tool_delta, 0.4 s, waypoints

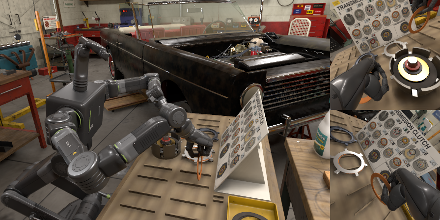R 110 518 745, -1 100 0, 96 1 29, 0, tips 17 40 106, 19 51 108, 7 45 63, -10 43 56, -22 42 51. L 15 587 1054, -8 95 -29, -96 0 28, 0, tips 17 -40 106, 19 -50 107, 7 -44 68, -10 -41 60, -21 -41 55. Base. Camera 642, -1 40 92, 100 3 0

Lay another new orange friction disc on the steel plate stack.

R494517515499500498500t501509494i502491494m500500501r500500500l500500500 L500500500t501498499i501502499m500500501r499501501l500500500 B500500500
